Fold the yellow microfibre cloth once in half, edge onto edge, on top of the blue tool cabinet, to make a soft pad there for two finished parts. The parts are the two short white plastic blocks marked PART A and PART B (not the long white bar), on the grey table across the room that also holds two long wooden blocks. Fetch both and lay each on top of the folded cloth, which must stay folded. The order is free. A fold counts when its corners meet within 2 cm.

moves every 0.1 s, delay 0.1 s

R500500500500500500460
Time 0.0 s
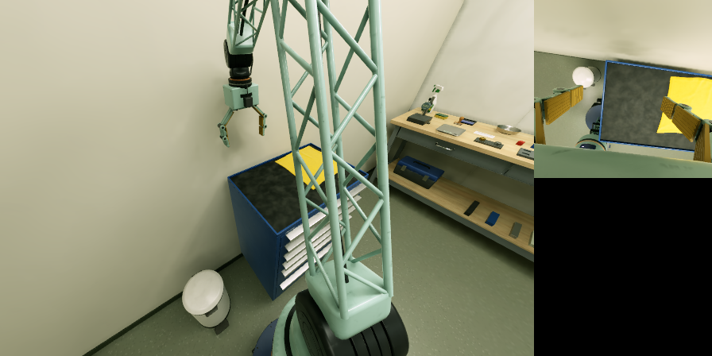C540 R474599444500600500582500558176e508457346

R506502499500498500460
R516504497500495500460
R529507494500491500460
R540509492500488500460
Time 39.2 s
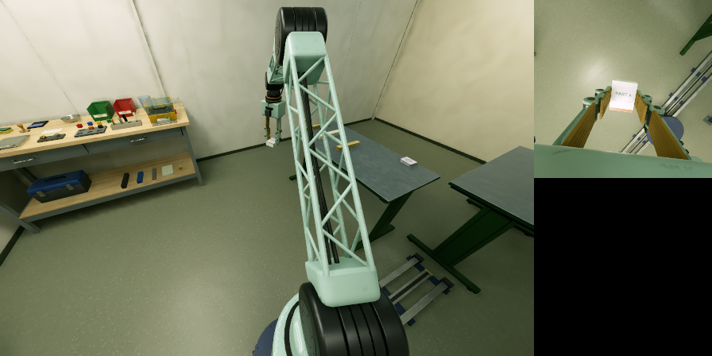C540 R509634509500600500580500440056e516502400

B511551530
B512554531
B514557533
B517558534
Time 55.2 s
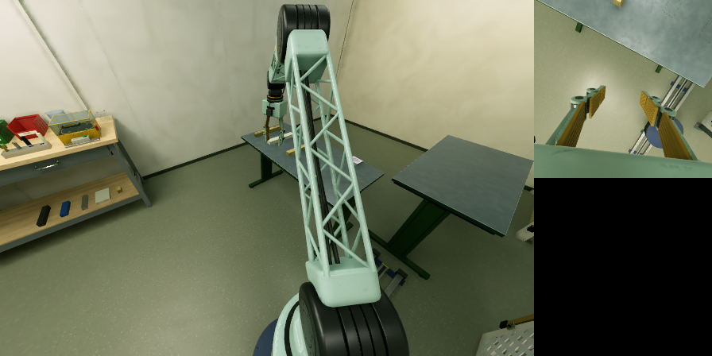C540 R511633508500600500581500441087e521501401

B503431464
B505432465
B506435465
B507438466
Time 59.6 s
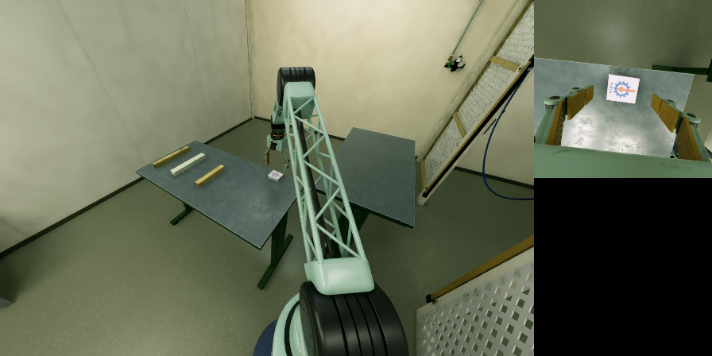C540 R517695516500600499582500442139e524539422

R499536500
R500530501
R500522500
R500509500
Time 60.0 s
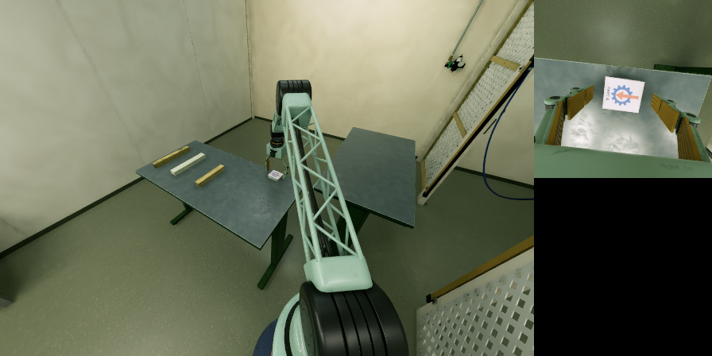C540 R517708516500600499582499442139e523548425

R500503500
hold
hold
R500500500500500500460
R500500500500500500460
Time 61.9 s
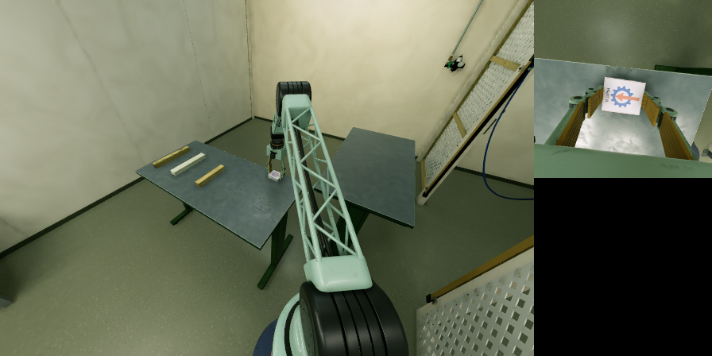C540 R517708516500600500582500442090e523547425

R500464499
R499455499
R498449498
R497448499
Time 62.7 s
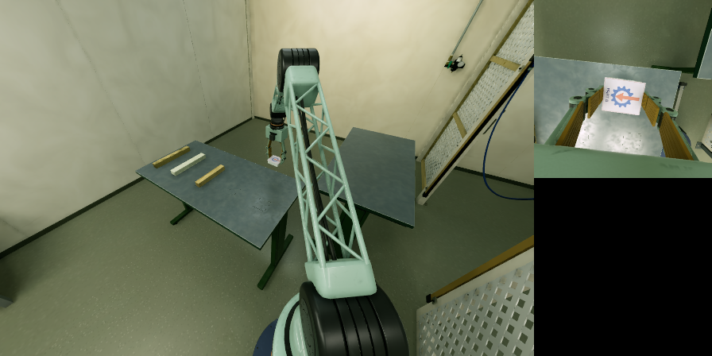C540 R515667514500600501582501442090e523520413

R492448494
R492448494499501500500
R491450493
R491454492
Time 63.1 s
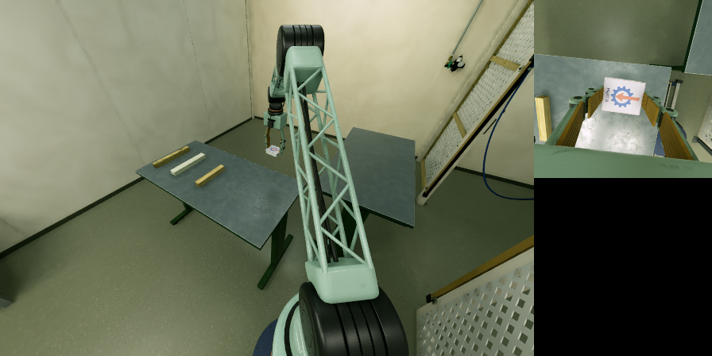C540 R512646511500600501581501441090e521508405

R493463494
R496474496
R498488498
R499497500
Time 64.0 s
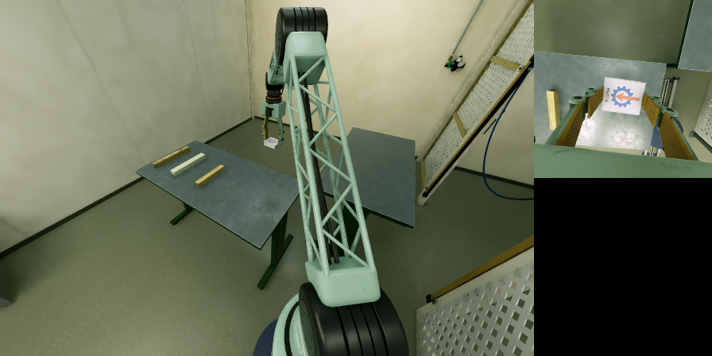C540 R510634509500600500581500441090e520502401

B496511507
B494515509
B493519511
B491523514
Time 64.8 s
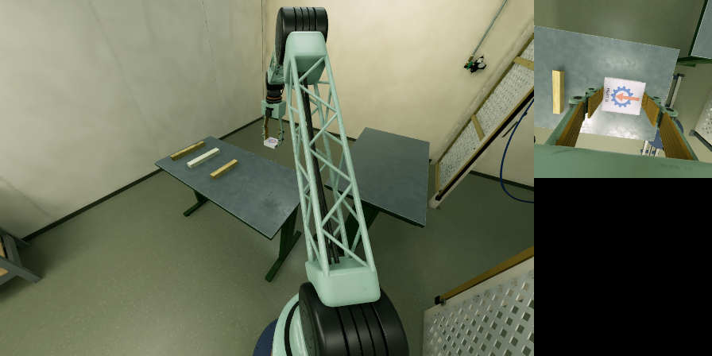C540 R510634509500600500581500441090e518503399

B487544525
R500499499 B486547527
B486550529
B487554531
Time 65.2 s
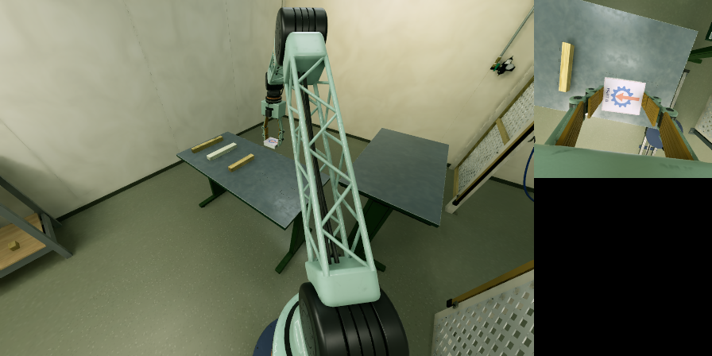C540 R510634509500600500581500441090e517502399

B488558532
B488561533
B489564534
B491566536
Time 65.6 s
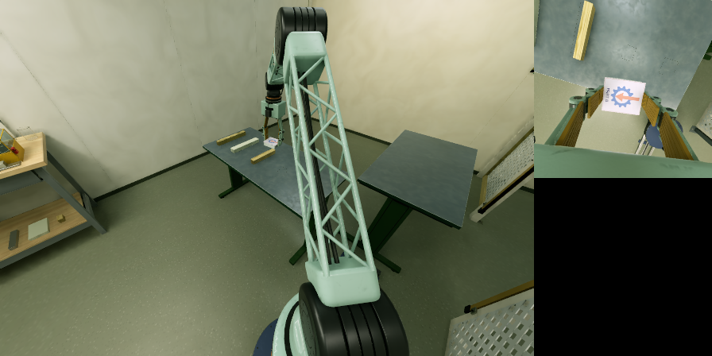C540 R510634509500600500581500441090e516502398

B492568537
B494570537
B496571537
R500500501500500501500 B497571538
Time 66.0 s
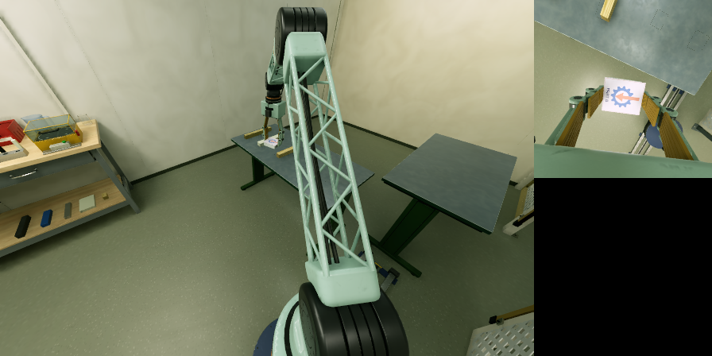C540 R510634509501600500581500441090e516502398

B499572538
B502572538
B504571538
B506570538
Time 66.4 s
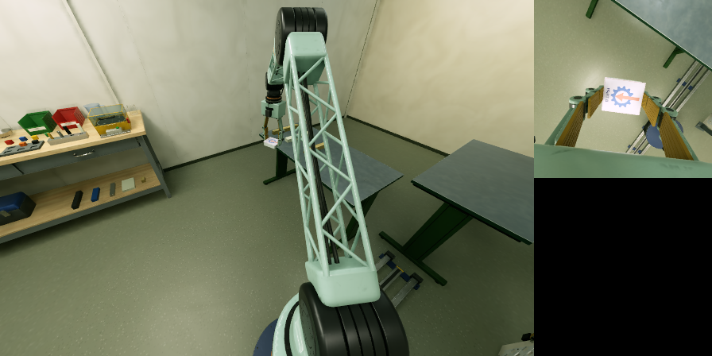C540 R510634509500600500581500441090e515503399

B508569537
B509566535
B510564534
B512562534
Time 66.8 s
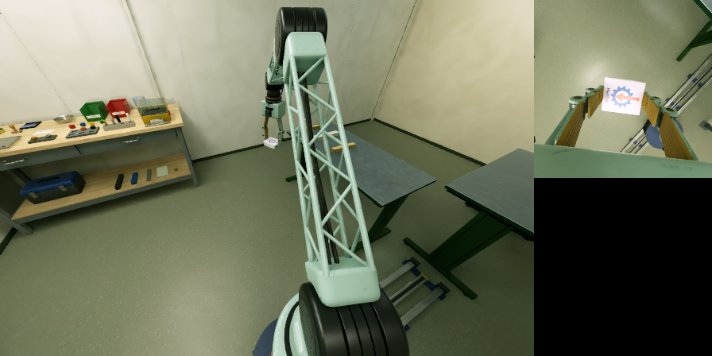C540 R510634509500600500581500441090e515503400

B513558533
B514555531
B514552529
B514548528
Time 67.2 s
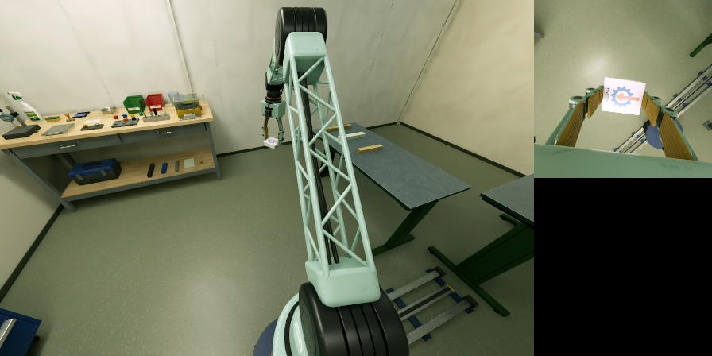C540 R510634509500600500581500441090e516502400

B515544526
B514540524
B513536521
B512532519
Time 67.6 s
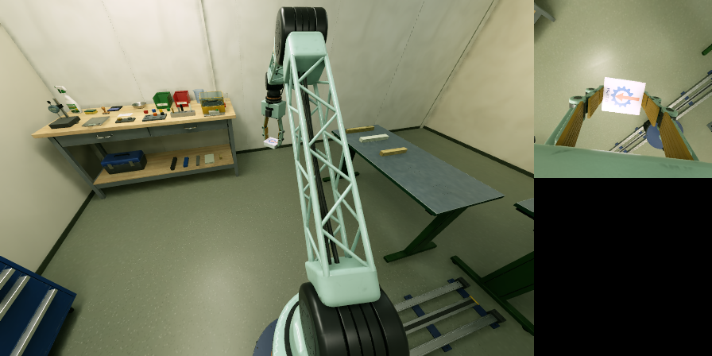C540 R510634509500600500581500441090e518502401

R500500500 B511528517
B510524515
B509519512
B507515509
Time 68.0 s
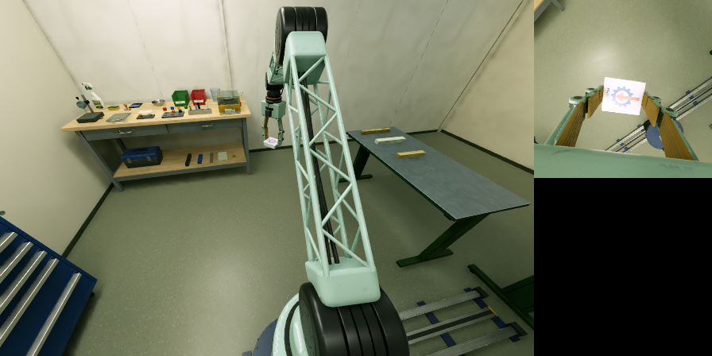C540 R510634509500600500581500441090e519502401

B505511507
B503507505
hold
B501503502
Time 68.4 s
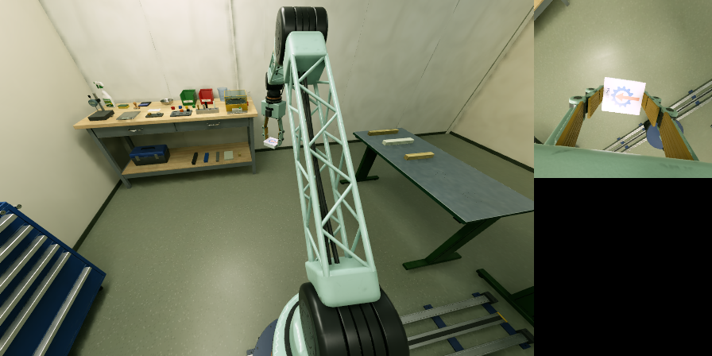C540 R510634509500600500581500441090e521502401

B503506504
B506511507
B508516510
B510521513
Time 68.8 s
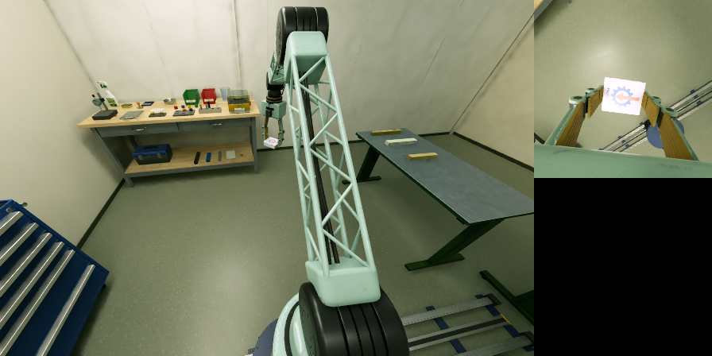C540 R510634509499600500581501441090e519502401

R500499500500500499500 B512525517
B515529520
B518533522
B520537524
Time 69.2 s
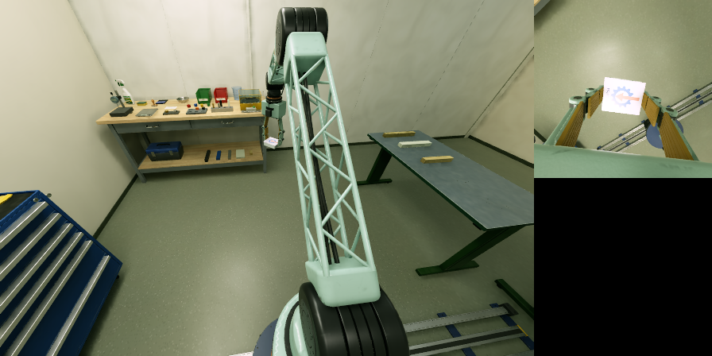C540 R510634509500600500581500441090e517503401

B523540527
B526543529
R499500500 B528546531
B532549533
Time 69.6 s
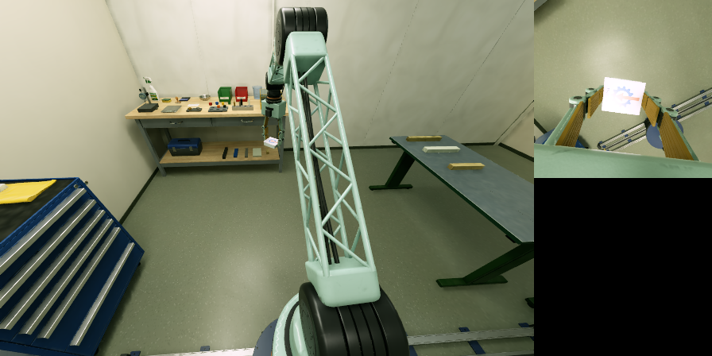C540 R510634509500600499581500441090e516503401

B536551535
B539553537
B541554539
B544554539
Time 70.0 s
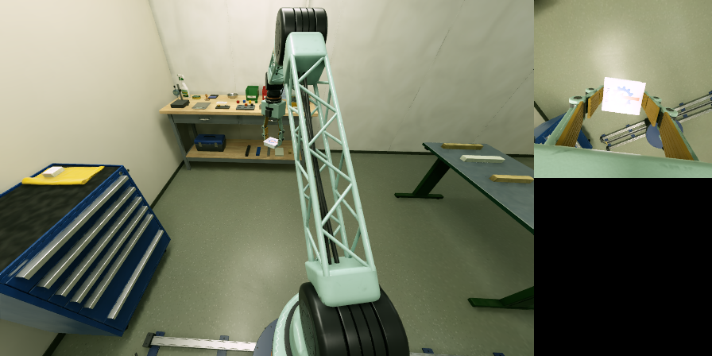C540 R510634509500600500581500441090e515503401

B548554540
B550554541
B552554542
B554552542
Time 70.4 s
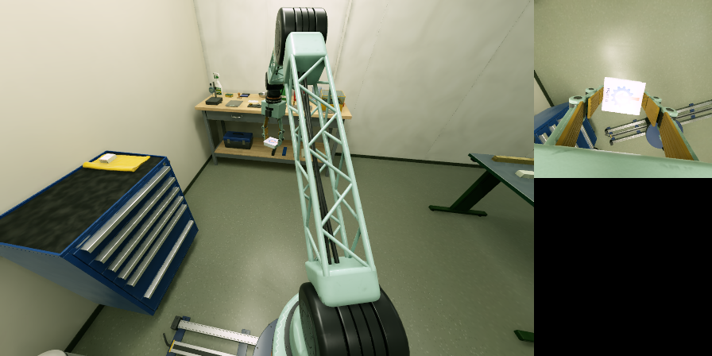C540 R510634509500600499581499441090e514503402

B556551541
R500500500500500501500 B558549541
R500499500 B559546541
B558543541
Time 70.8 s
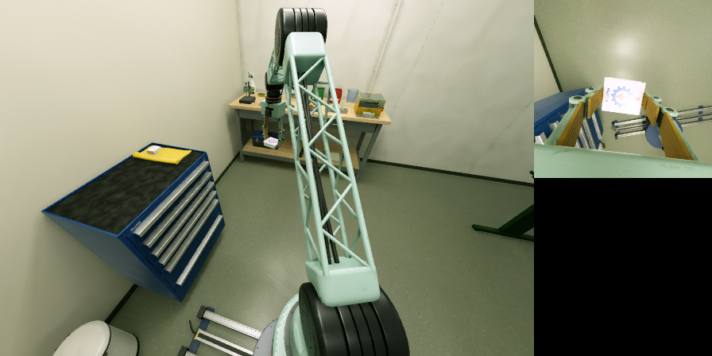C540 R510634509500600500581500441090e515502402

B558541540
B558538539
B556534537
B554531535
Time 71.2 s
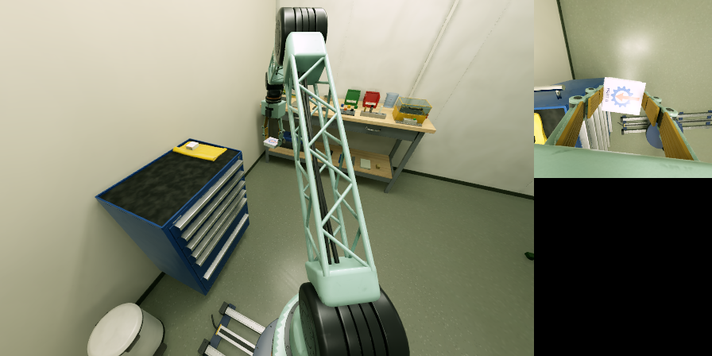C540 R510634509500600500581500441090e515503402

B552528533
B550525532
B546522530
B543519527
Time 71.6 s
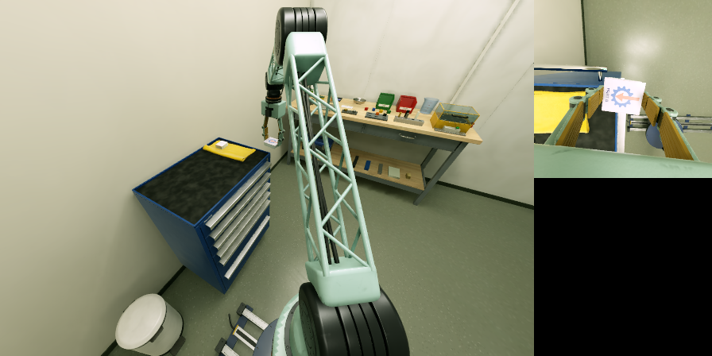C540 R510634509500600500581500441090e517503402

B540516525
B535514522
B531512520
B527510517
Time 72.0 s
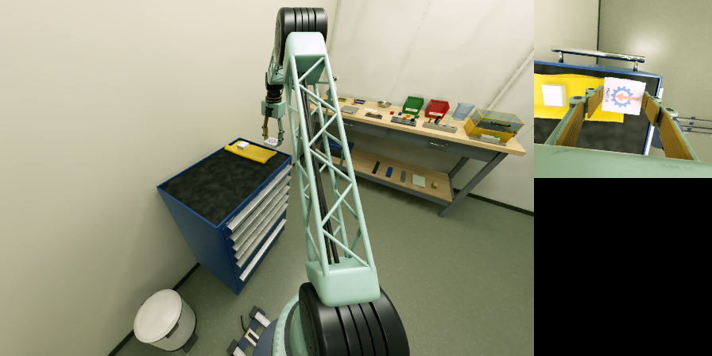C540 R510634509500600500581499441090e518503402

B522508514
B517505511
B512503508
B508503504
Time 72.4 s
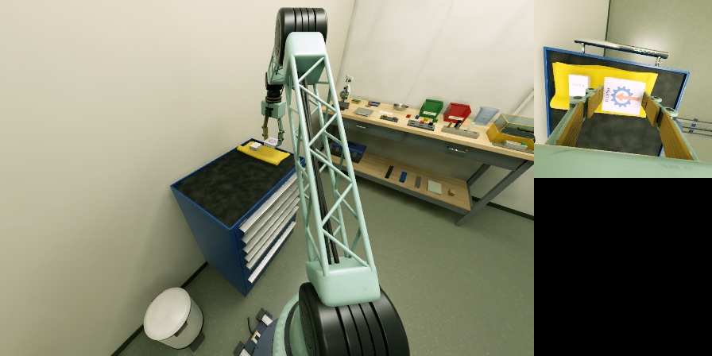C540 R510634509500600500581500441090e520503401

hold
hold
hold
hold
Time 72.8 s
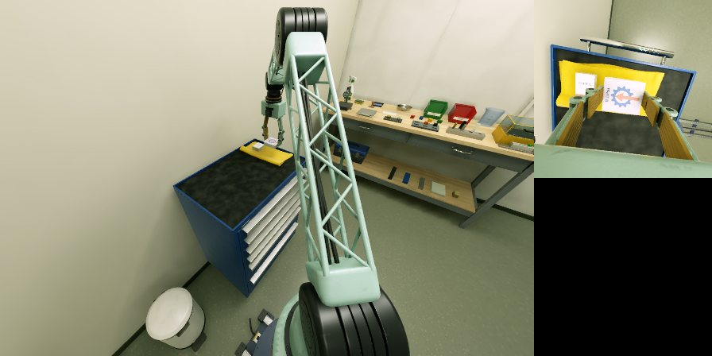C540 R510634509500600500581500441090e521502401

R500500500
R501504498
R501510497
R502516496
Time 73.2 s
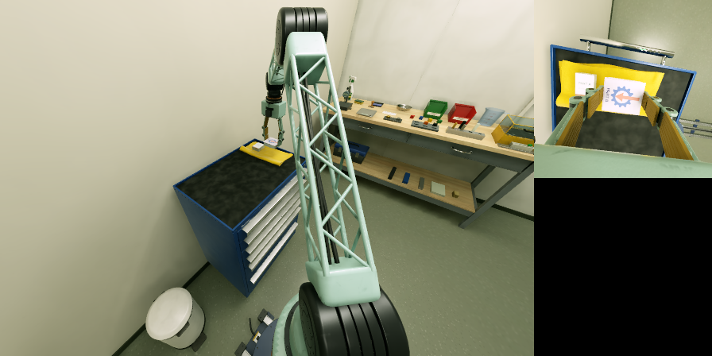C540 R510635509500600500581500441090e521503401

R503519495500499500500
R503522494
R502523495
R501521497
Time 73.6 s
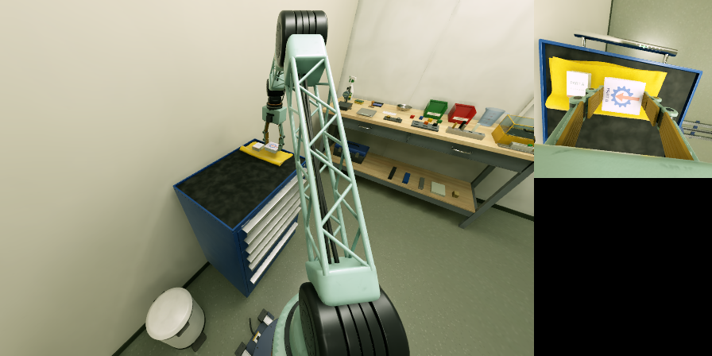C540 R511644506499600500582500442090e521505403

R501517499
R501512499
R500508499
R500503500
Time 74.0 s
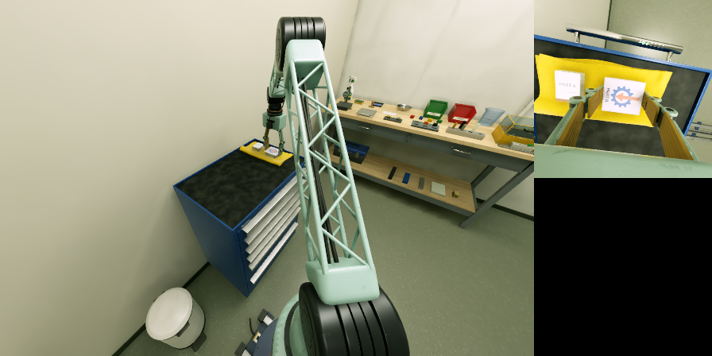C540 R511651506500600500582500442090e521507404

R500502500
hold
hold
R500500500
hold
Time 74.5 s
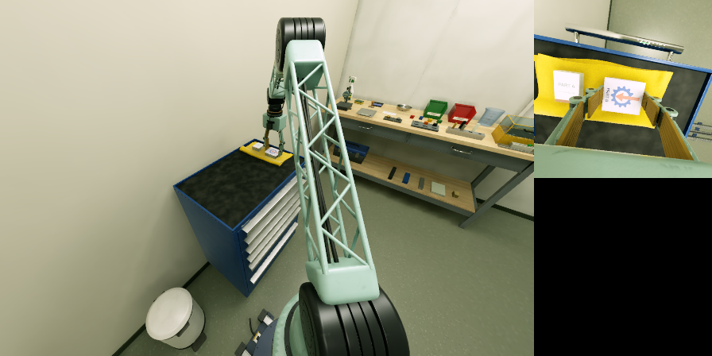C540 R511651506500600500582500442090e521507404

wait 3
R500500500
hold
hold
R500500500
hold
R500501500500500500531
R500502500
R501503500
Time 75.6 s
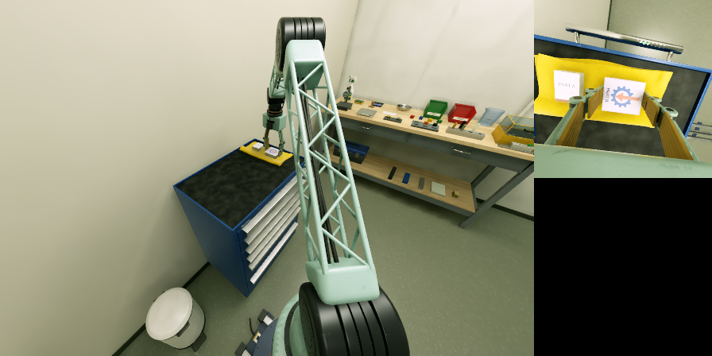C540 R511651506500600500582500442090e521507405

hold
hold
hold
hold
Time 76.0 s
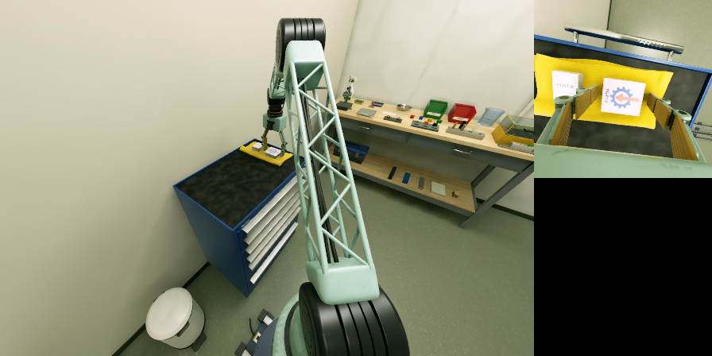C540 R511652506500600500582500442122e521507405

hold
R500499500
hold
R500494500
R500485500
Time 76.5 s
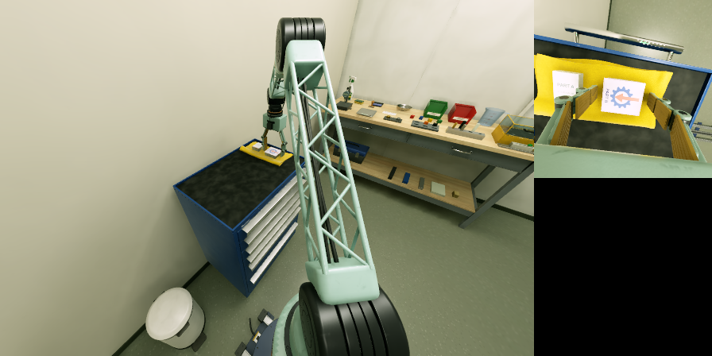C540 R511651506500600500582500442122e521507404

R500472500
R500460500
R500452500
R500450500
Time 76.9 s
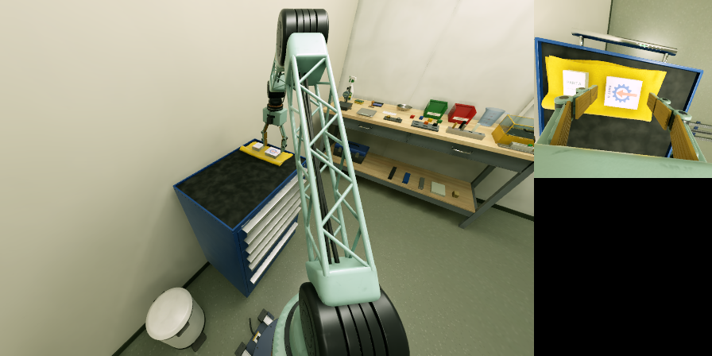C540 R511638506500600501582501442122e522500399

R500455500
R500466500
R500479500
R500492500
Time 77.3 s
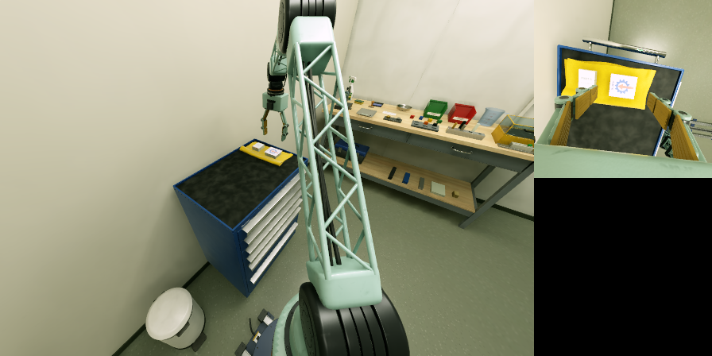C540 R511620506500600501582501442122e522494395

hold
hold
hold
hold
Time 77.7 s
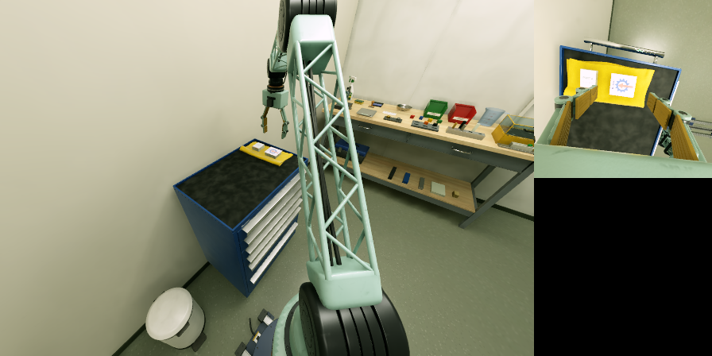C540 R511619506500600500582500442122e522495395

hold
hold
hold
hold
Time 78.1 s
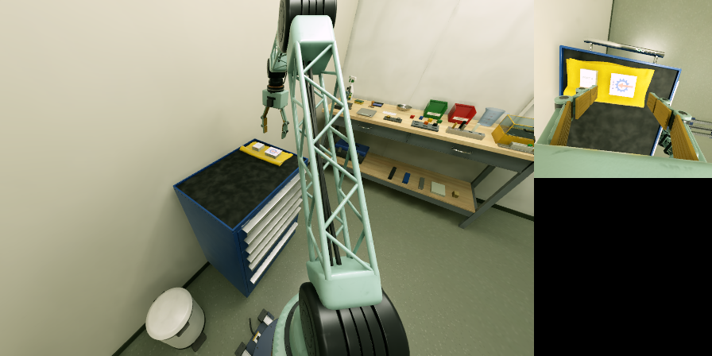C540 R511619506500600500582500442122e522495395

hold
hold
hold
hold
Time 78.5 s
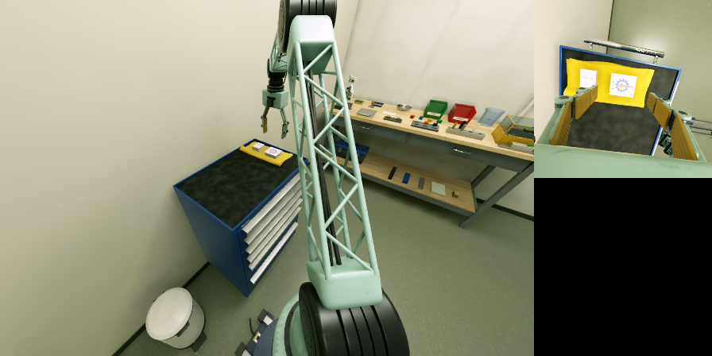C540 R511619506500600500582500442122e522495395

done
